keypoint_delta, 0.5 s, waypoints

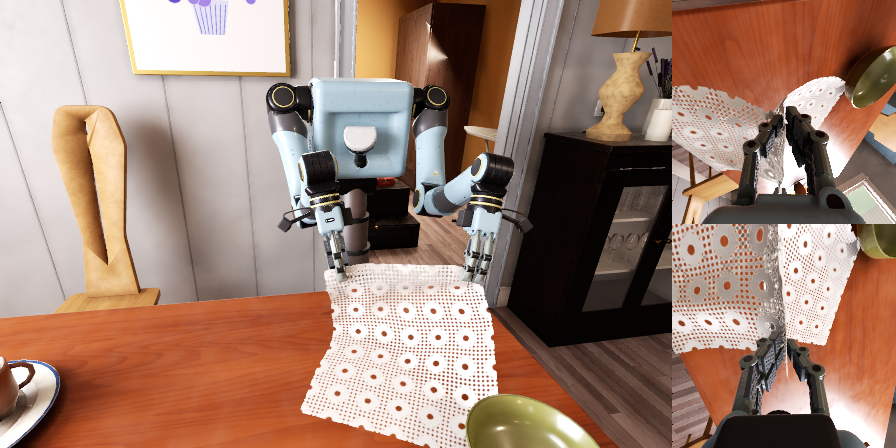R 18 380 631, 23 91 -35, 4 -37 -93, 3. L 287 382 637, -19 91 -38, 2 -38 -92, 3. Camera 527, 1 38 92, 100 -2 0

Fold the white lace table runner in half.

R497406516532462440535455455 L510406558512449432507467431
